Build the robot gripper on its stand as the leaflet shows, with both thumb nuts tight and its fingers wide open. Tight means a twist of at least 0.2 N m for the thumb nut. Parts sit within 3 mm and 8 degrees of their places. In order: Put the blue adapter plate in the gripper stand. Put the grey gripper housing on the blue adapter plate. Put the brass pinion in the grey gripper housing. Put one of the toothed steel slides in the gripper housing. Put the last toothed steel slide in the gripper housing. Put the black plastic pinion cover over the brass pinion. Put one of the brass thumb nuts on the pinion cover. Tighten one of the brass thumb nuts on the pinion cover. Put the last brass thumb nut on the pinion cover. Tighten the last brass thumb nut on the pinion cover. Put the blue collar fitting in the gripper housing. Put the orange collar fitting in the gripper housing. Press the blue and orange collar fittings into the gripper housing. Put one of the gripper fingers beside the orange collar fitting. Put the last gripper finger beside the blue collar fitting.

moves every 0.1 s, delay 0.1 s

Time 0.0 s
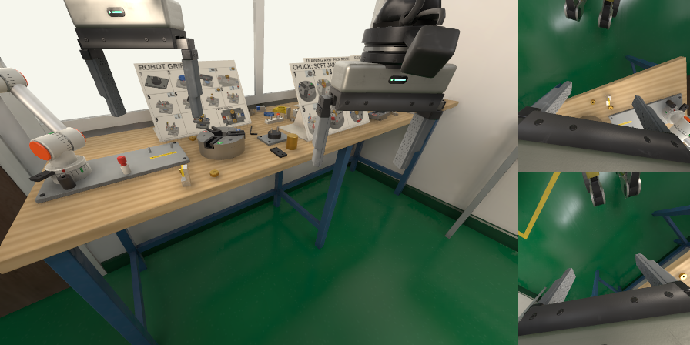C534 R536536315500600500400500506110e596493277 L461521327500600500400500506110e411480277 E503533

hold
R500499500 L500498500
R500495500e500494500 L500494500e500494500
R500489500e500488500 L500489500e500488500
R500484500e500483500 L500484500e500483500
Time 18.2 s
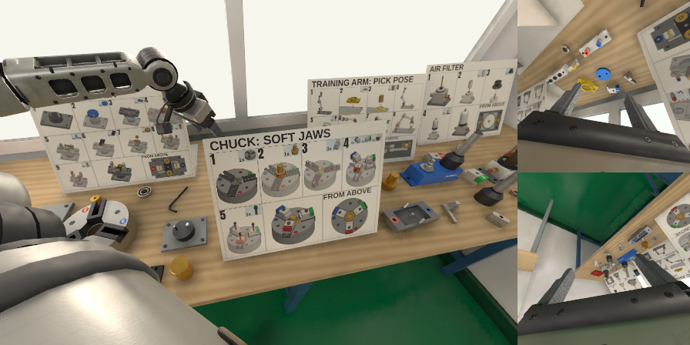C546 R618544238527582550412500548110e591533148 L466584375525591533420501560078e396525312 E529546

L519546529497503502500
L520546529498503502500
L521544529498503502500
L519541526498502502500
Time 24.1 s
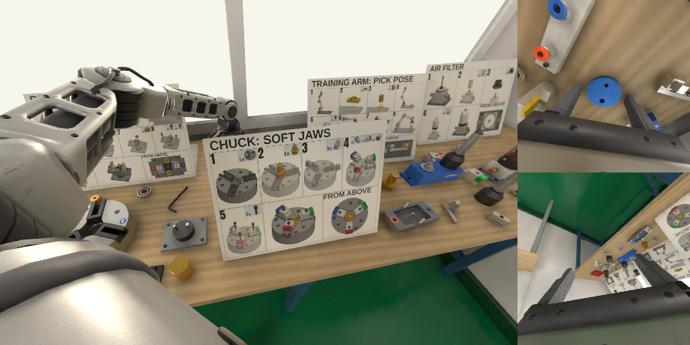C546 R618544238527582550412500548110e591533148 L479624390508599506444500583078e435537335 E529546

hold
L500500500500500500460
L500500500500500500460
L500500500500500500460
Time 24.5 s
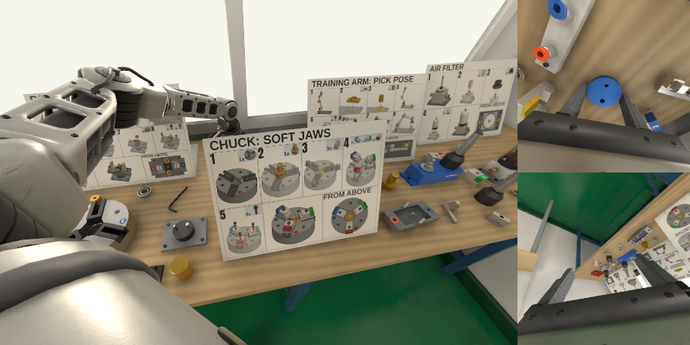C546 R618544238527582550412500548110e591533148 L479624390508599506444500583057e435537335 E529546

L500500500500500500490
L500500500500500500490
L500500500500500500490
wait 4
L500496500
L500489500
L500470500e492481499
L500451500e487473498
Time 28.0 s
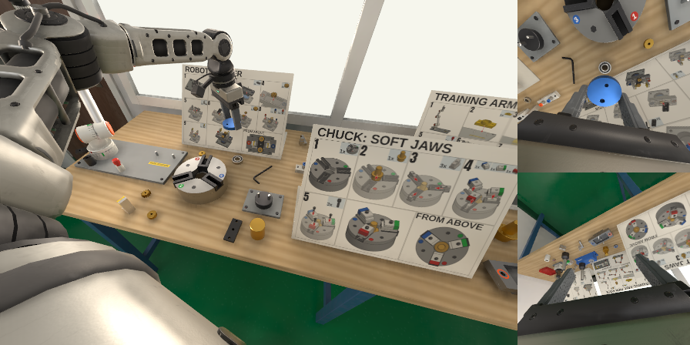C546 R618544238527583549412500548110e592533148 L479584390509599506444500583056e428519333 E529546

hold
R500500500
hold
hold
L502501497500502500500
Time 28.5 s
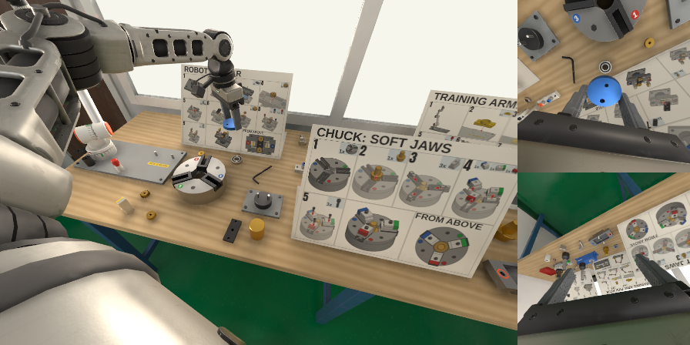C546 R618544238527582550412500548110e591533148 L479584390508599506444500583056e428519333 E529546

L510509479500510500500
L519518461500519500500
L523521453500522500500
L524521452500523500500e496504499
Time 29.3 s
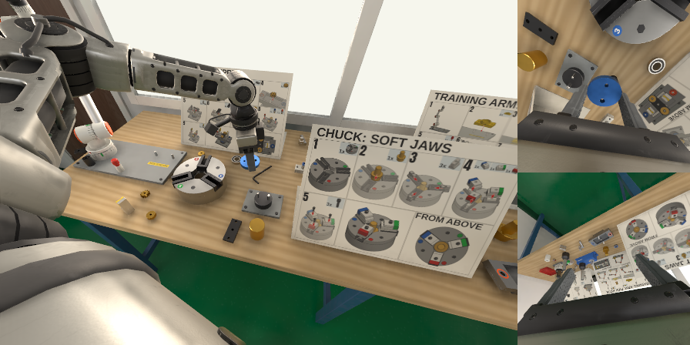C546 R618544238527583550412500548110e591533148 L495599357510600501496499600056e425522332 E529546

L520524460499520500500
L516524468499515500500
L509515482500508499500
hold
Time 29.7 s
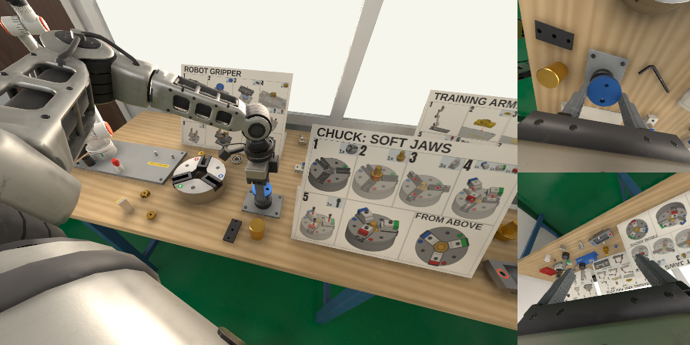C546 R618544238527583549412500548110e591533148 L503609341509600498523500597056e432525335 E529546

L500500500
hold
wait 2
L500501501
L501504501
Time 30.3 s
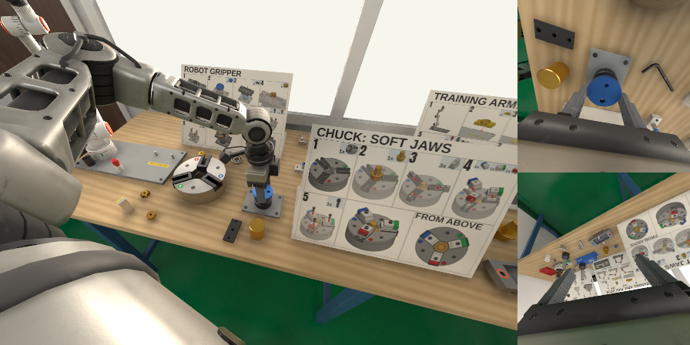C546 R618544238527582550412500548110e591533148 L503610341510599498524499597056e432526335 E529546

L501506500
L500507500
L499508500
L499509500
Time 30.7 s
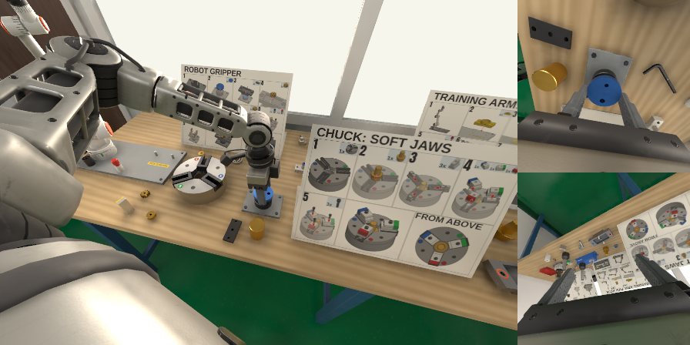C546 R618544238527582550412500548110e591533148 L504612341510599498524499597056e433527335 E529546

L500510500
L500509500
L499505500
hold
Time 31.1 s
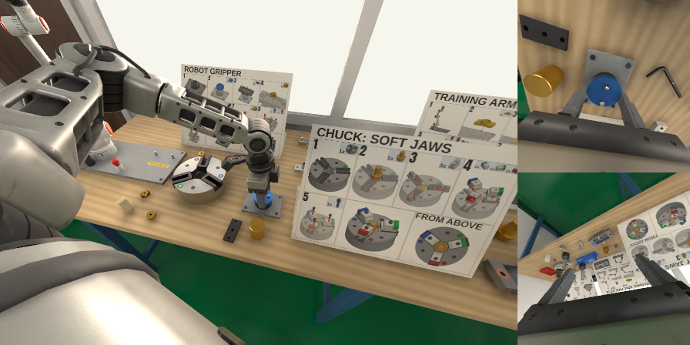C546 R618544238527582550412500548110e591533148 L504616341510599498524499597056e434529335 E529546

hold
R509518513498509504472 L500500500500501500514
R519535526495519509500
R523541531494522511500
R522542531495522511500 L500499500
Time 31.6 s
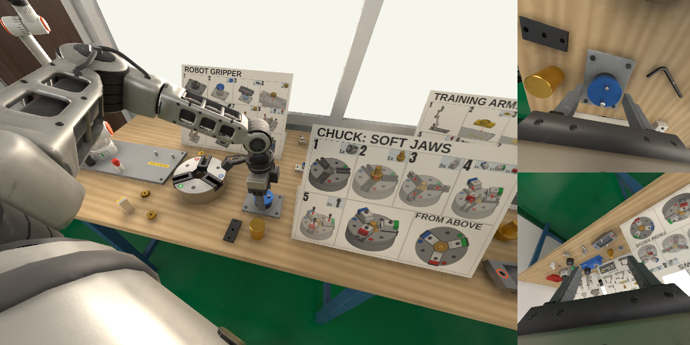C546 R622551243528586543420496560082e598529153 L504616341510599498524499597070e434530336 E529546

R521542530495522510500 L500496500
R521541531495522510500 L498490500500498500500e497492499
R521541531495522510500 L488474499501492498500e478485493
R521541530495522510500 L477457498502486495500e456482484
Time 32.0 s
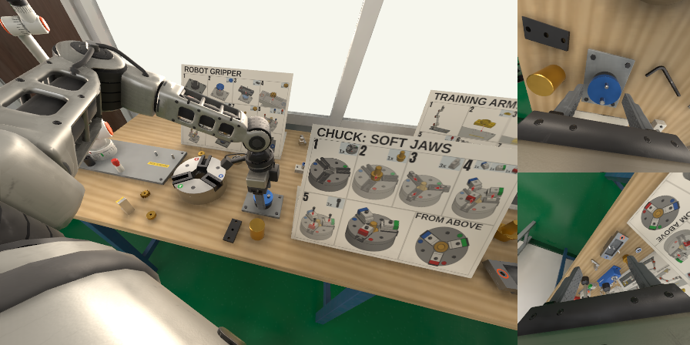C546 R632570257524593527445491583082e612528171 L503614341510599498523499597070e433528335 E529546

R519540530495522510500e518510549 L467452497503481492500e442487474
R519540531495522510500 L460455497504477491500e438495465
R520540532495522510500 L457457497504476491500
R520540531494522510500 L457457497503475491500
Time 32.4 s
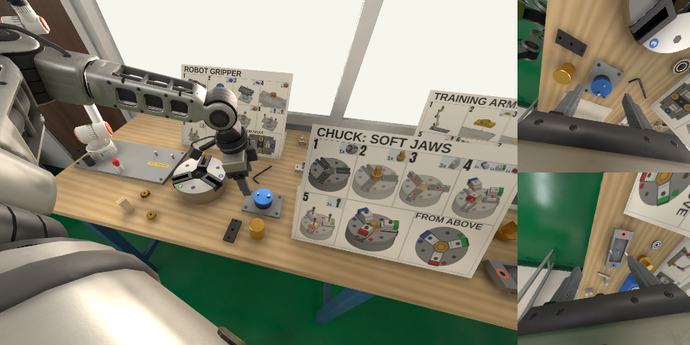C546 R641588271515598512477492597082e621534193 L490595340520598508495493600070e409523324 E529546

R519539530495521510500 L459458498503476491500
R518536529496520509500 L460460498504477492500
R512524519497513505500 L459459498504477492500
R504508507499505501500 L457457498503476491500
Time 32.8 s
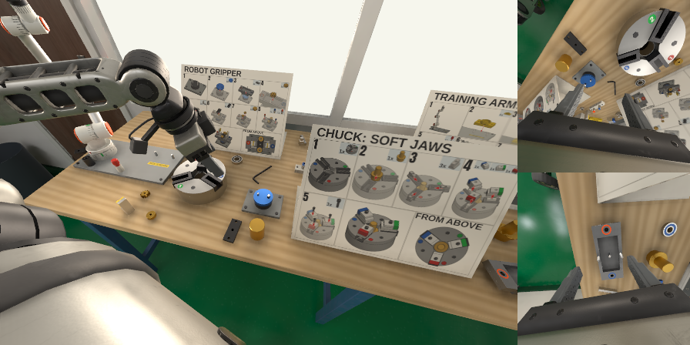C546 R649605284501600501510499599082e621541217 L471576339529593522459491591070e388530302 E529546

L455456497503475491500e486531460
L454455498504475491500e493529468
L455456499504475491500e497523477
L456457498503475491500e499516486
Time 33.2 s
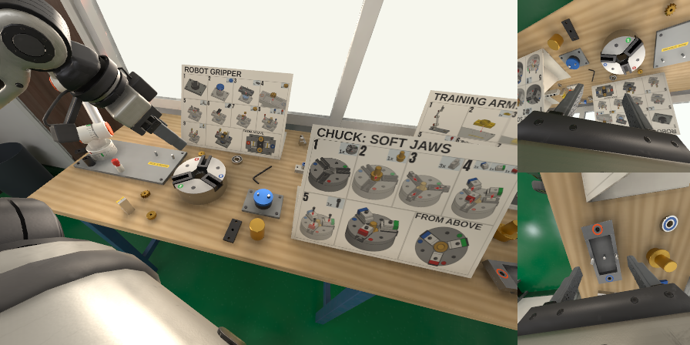C546 R650607285500600500514500599082e621542220 L452556338531587539427495569070e381544284 E529546

R500500500 L470471498502483494500
L488489500
hold
hold
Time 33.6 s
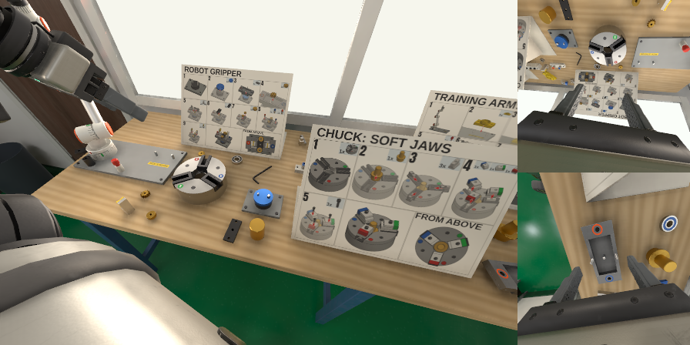C546 R650607285500600500514500599082e621542220 L439544337528583549413500549070e381548280 E529546

R500508500
R500516500
R500521500
R500523501
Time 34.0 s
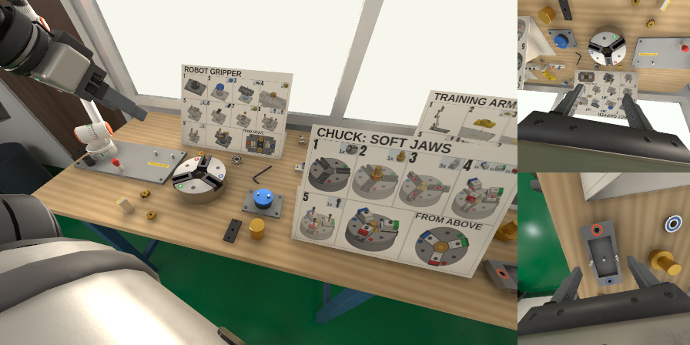C546 R650611285500600500515500599082e620544221 L439544337527583549413500549070e381548280 E529546

R500524501
R500523500500501500500
R500514500
hold
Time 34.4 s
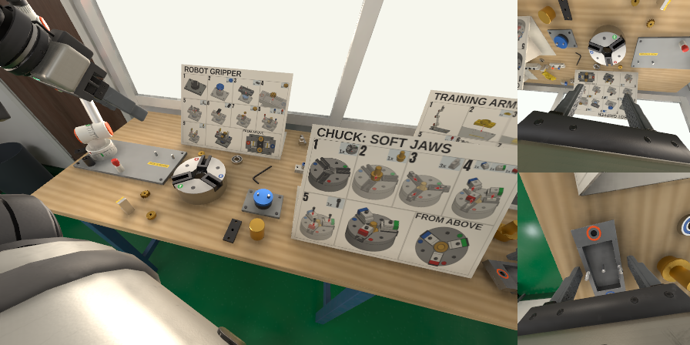C546 R650621286500600500515500599082e619548223 L439544337527583549413500549070e381548280 E529546

hold
hold
hold
R501500500500500500460
R500500500500500500460
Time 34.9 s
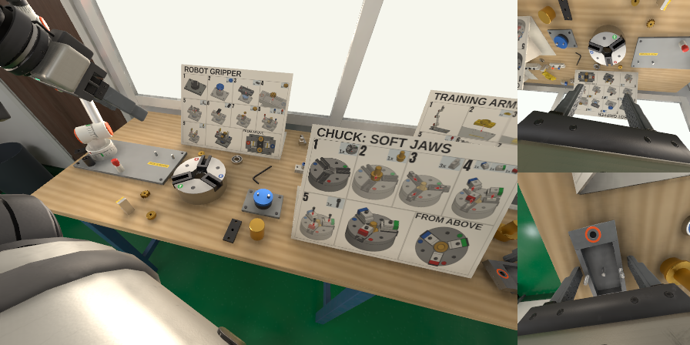C546 R650622286500600500515500599082e619549223 L439544337527583549413500549070e381548280 E529546

R500500500500500500460
R500500500500500500490
R500500500500500500490
R500500500500500500490
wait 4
R500496500
R500489500
R498467501e505484493
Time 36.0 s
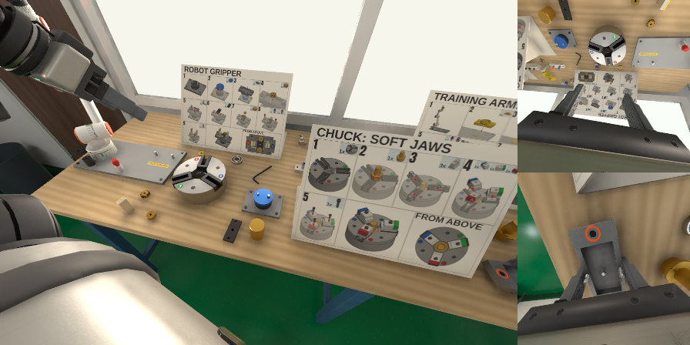C546 R650622285500600500515500599060e619549223 L439544337527583549413500549070e381548280 E529546

R495447502e507476492
R492438503
R488439504 L499500500
R479445507500501501500
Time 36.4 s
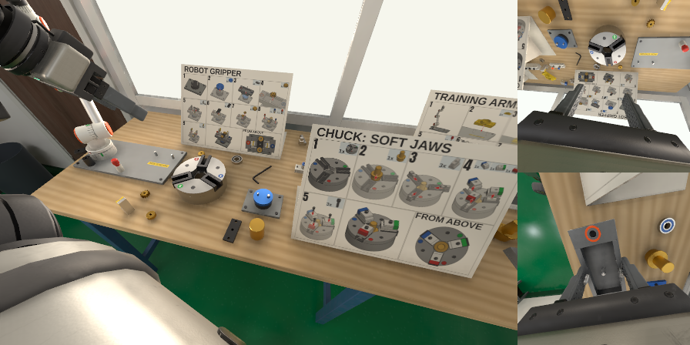C546 R648602286501600500515500599060e621540219 L439544337527583549413500549070e381548280 E529546

R469453510500502501500
R457466513500502500500
R448477517500503500500e499492510
R444484518500503500500
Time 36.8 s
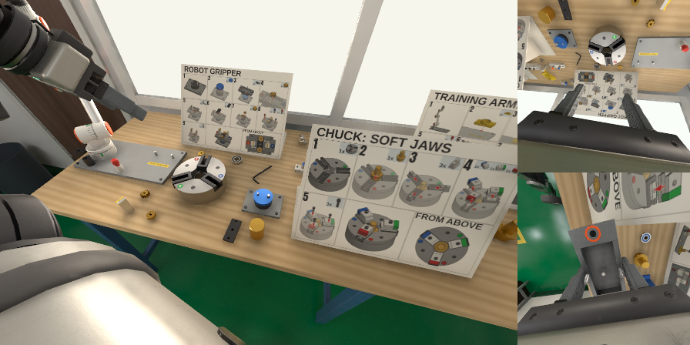C546 R635582290500600500518500598060e622535220 L439544337527583549413500549070e381548280 E529546

R443487518500503500500
R443489519500503501500
R444489519500503501500
R444489518500502500500
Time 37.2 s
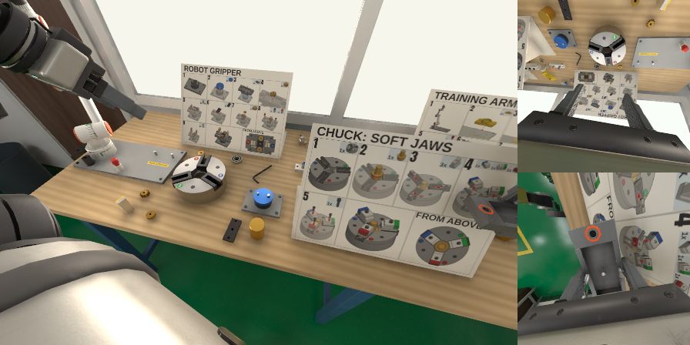C546 R610576299500600500523500597060e620533228 L439543337527583549413500549070e381547281 E529546

R443489518500502500500e488495531
R443490518500503500500e485492534
R444490518500503500500
R444489518500503500500
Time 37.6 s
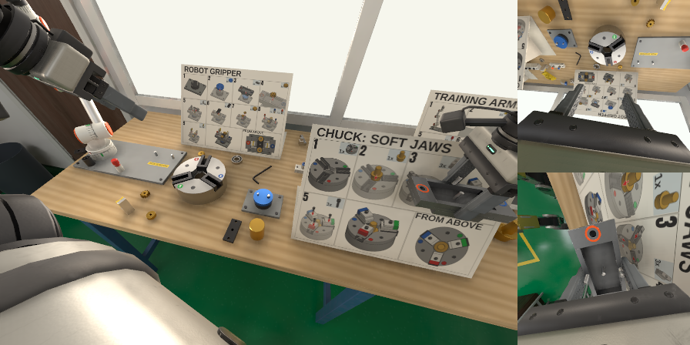C546 R585573307501600500527500596060e614531243 L439544337527583549413500549070e381548280 E529546

R444489518500503501500
R444489517501503500500e471485535
R448490516501502500500e471480530
R468493510e481488518
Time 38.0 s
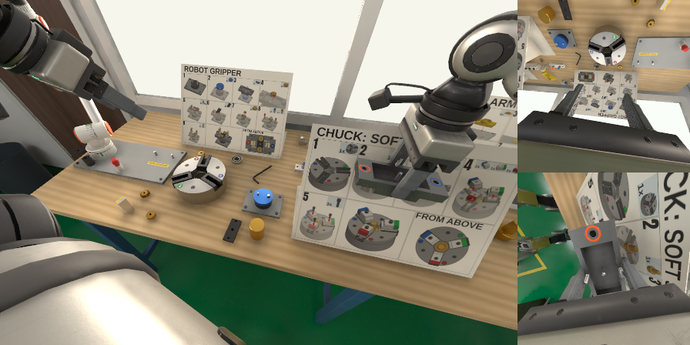C546 R560569315501600500531500595060e603528259 L439544337527583549413500549070e381548280 E529546

R490498503e494497505
hold
hold
R500498500500501500500
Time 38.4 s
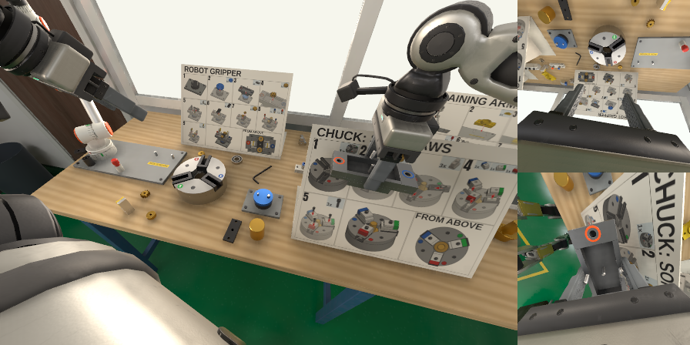C546 R552567318501600500532500595060e598525264 L439544337527583549413500549070e380548280 E529546

hold
R500499500500500500500 B500500505
B500500518
B500500530
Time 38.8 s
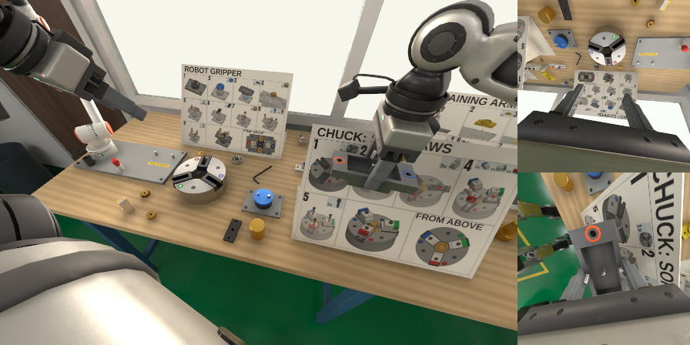C546 R552567318500600500533500595060e598525264 L439544337527583549413500549070e380548280 E529546

L498500499 B500500532
L499500499 B500500521
R501498499 L501500500
hold
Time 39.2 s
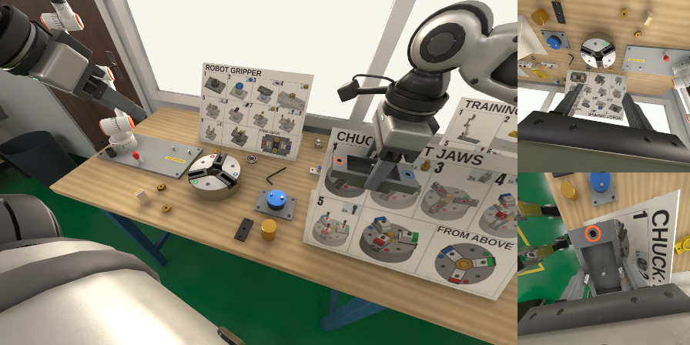C546 R552567318501600500532500595060e598525264 L439544337528583549413500549070e381548280 E529546

hold
hold
R496497501
R476490507
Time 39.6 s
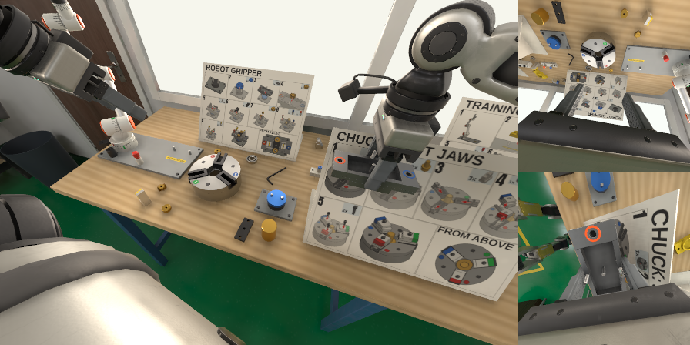C546 R552567317500600500533500595060e598525264 L439544337527583549413500549070e381548280 E529546

R454484515
R442488519
R440499519
R443513518
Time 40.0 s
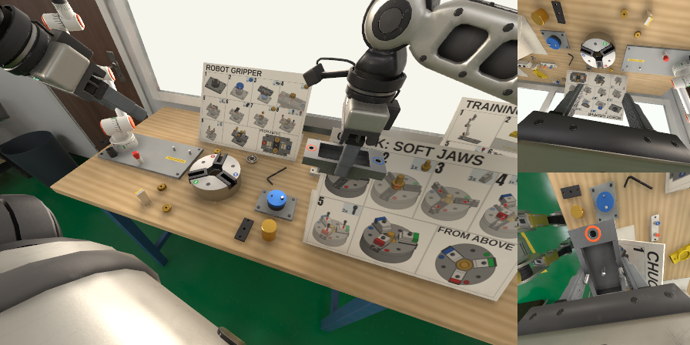C546 R535563323501600499532500595060e585522273 L439544337527583549413500549070e381548280 E529546

R449526516e455509517
R466543511e471519510
R482556506e487526505
R490562504
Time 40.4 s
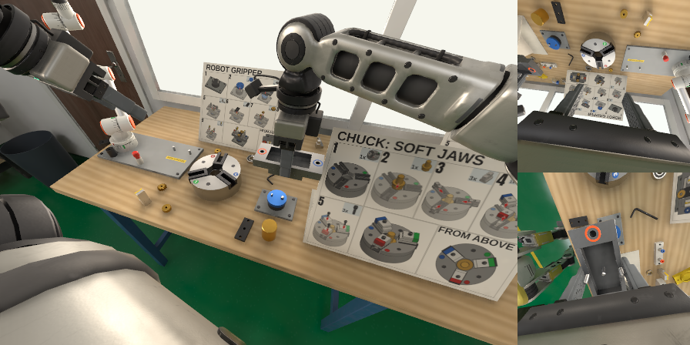C546 R514574330501600500532500595060e566526281 L439544337527583549413500549070e381548280 E529546

R492561503
R494555501
R497544501
R499524500
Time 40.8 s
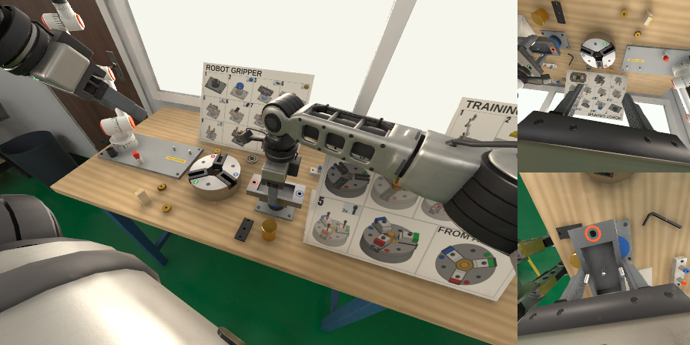C546 R510601331501600500533500595060e562540281 L439544337527583549413500549070e381548280 E529546

R500507499
hold
hold
R503499508
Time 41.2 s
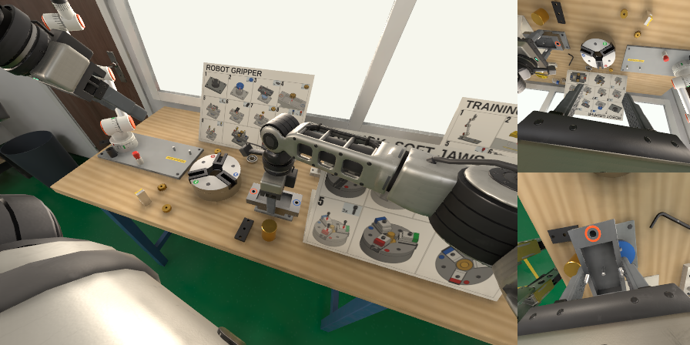C546 R510608331500600500532500595060e561544281 L439544337527583549413500549070e381548280 E529546

R506498516
R506498517
R504499514
R503499510
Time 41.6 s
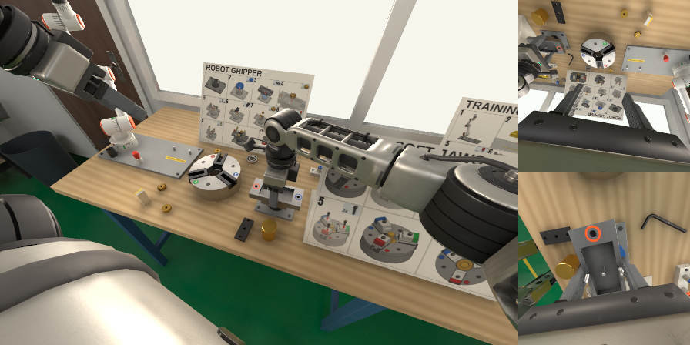C546 R512608337500600500533500595060e557544281 L439544337527583549413500549070e381548280 E529546

R502499506
R502500503
R500503501
R499505500
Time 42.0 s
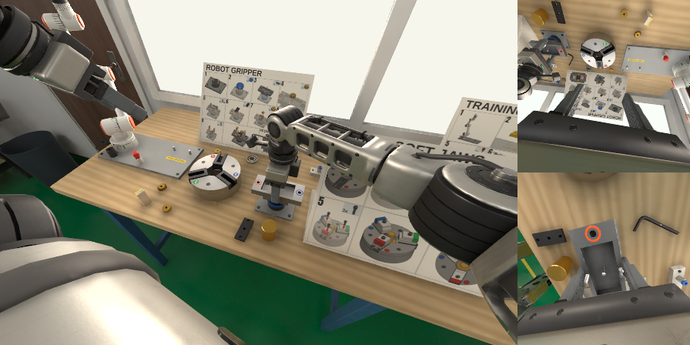C546 R513608340500600500532500595060e555544282 L439544337527583549413500549070e381548280 E529546

R500505500
R500506500
R500507500
hold
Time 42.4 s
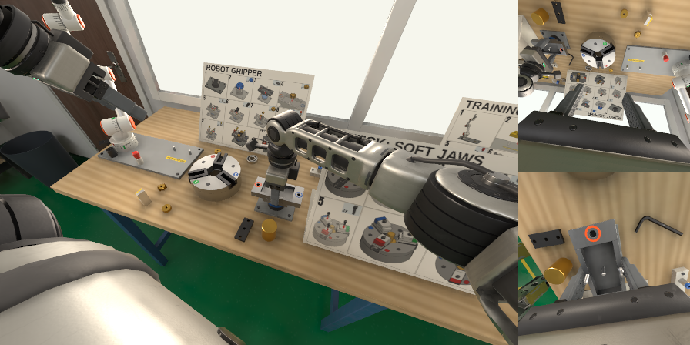C546 R513611340500600500533500595060e554545282 L439544337527583549413500549070e381548280 E529546

hold
R500500500500500500514 L487522500493490500474
L475544499486479500500
L470551498484476500500e495500470
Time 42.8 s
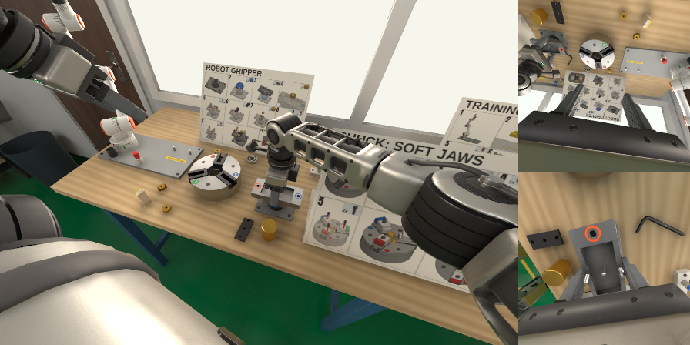C546 R513612340500600500533500595074e553546281 L437548337524585547410502543055e380549278 E529546

R500499500 L470550498484476501500e496496476
R501496500 L471550498484476501500e498497484
R501490500e504491502 L472550498484476501500e499497490
R502469499e509480503 L472550497484476501500e499496495
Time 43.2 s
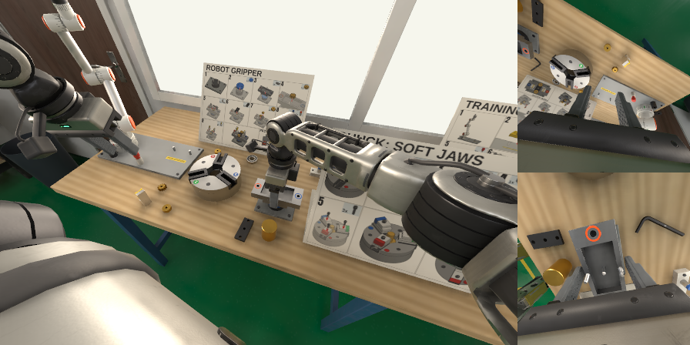C546 R513611340500600500532500595074e554546282 L424571337509595530400508506044e379548268 E529546

R504447497500499499500e514471503 L472549497484476501500e499495500
R511439492500496498500e520468501 L473548497485476501500e499494505
R518440488499494498500e524468498 L475545497486478501500e499495508
R523441486498493498500 L485527498491487500500
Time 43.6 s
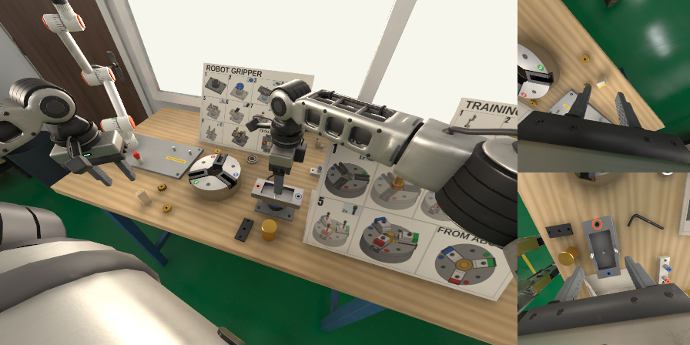C546 R515592338502600500530499595074e560534282 L411593336501600508405503468044e378546268 E529546

R525443483498492497500
R530447480499491496500 L500499500
R536453477499489495500e531466484
R544468472499486494500e539467477 L500500500
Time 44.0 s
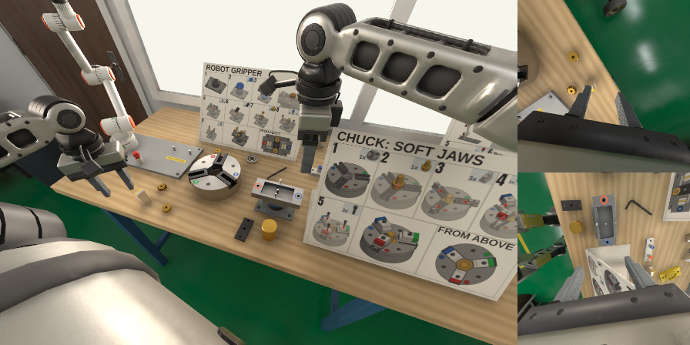C546 R527566331506600500518499598074e572521279 L407600335500600499410500457044e378545269 E529546

R551483467500484493500e546474470
R556491465500484492500e547481465
R556493465500484492500e545489462
R555494465500483493500e542491457
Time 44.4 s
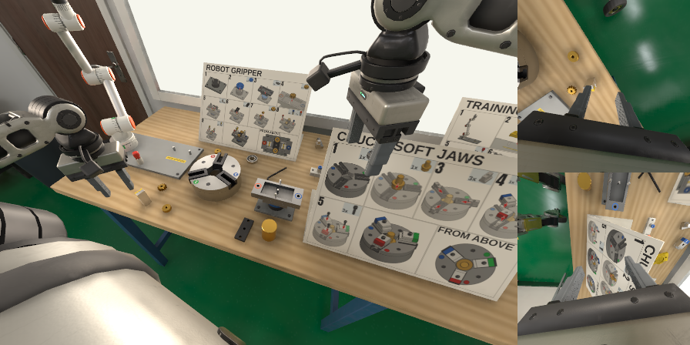C546 R548556317517599503495497600074e591509266 L407600335500600500410500457044e378545269 E529546

R555494464500483493500e539489451
R553493461500483492500e536493447
R550493459501483492500e533500443
R545494455502483493500e531508436
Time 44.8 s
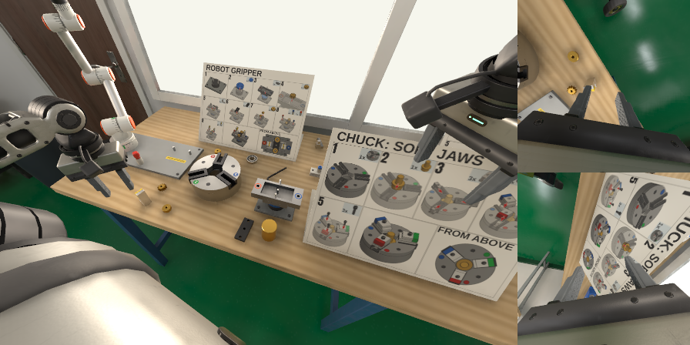C546 R572553301526596510469498595074e609505244 L407600335500600500410500457044e378545269 E529546

R541494451503483494500e526513429
R538494449504483494500
R536494449504483494500
R536493449504483494500
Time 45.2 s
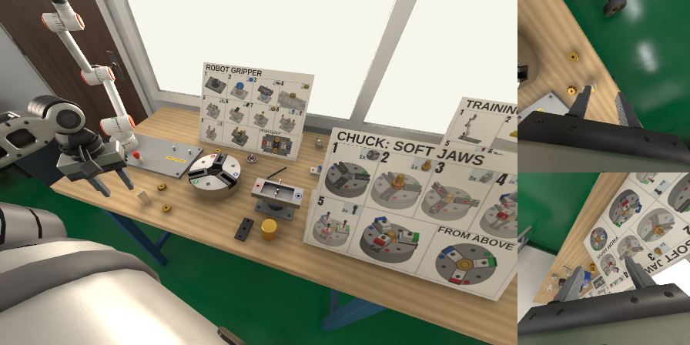C546 R590550279531592524445497584074e620511213 L407600335500600500410500457044e378545269 E529546

R535493449504483494500
R535493448504483494500
R535493448504483494500
R535493448504483494500
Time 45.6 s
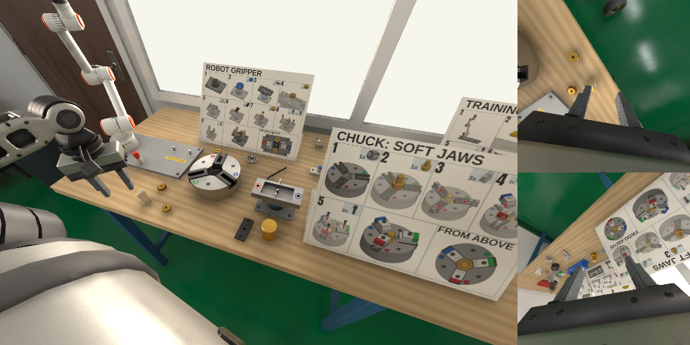C546 R605546257530587538425497566074e615528175 L407600335500600500410500457044e378545269 E529546

R533494452504485494500
R520497470502491496500e474526478
R507499490
hold
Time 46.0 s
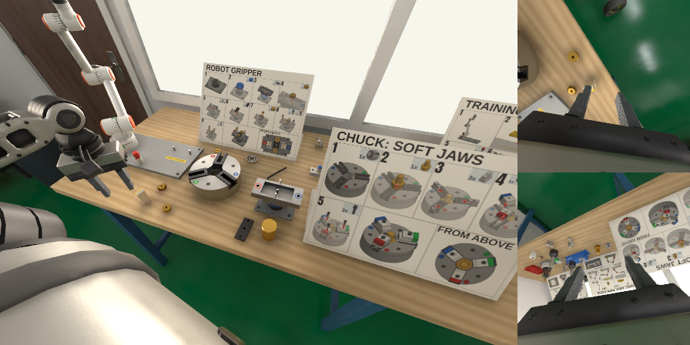C546 R617544238528582550413500549074e598545155 L407600335500600500410500457044e378545270 E529546

R500501501500500500500
hold
R500500500
B501500500
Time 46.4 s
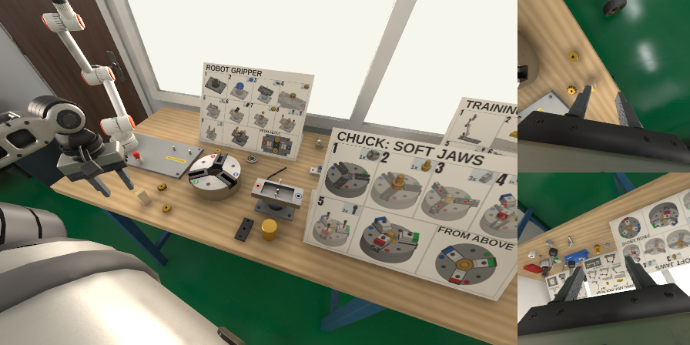C546 R618544237528582550413500549074e597545155 L407600335500600500410500457044e378545269 E529546

B510500500
B525500500
B539500501
B547500501
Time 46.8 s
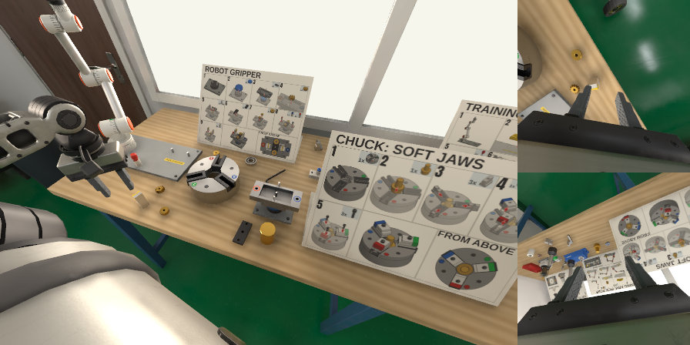C546 R618544237528582550413500549074e598545156 L407600336500600500410500457044e379545270 E529546

B546500501
B537500501
B522500501
hold
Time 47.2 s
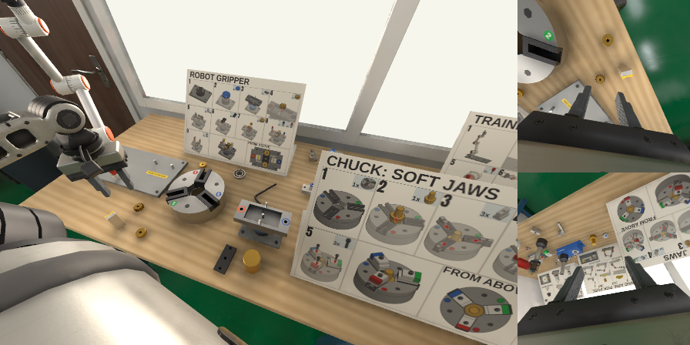C546 R618544237528582550413500549074e597545154 L407600335500600500410500457044e378545269 E529546

hold
hold
hold
hold
